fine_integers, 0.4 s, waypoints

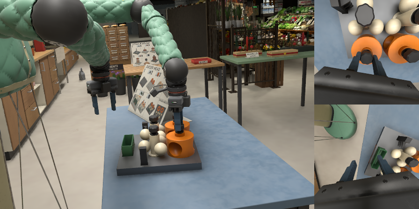R 493 4 1015, 0 0 -100, 76 65 0, 62. L 787 -55 958, 0 0 -100, 13 99 0, 35. Base. Camera 870 -1137 1354, -14 95 -27, 99 12 -8
49282,354,101543,-13188,-28487,53,6170,78663,-5457,95800,2000,31342,-21,3450,0,0,0

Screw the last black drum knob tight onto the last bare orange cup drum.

49253,375,101563,-13190,-28496,78,6170,78661,-5452,95818,13157,28540,-28,2954,-4,3,1
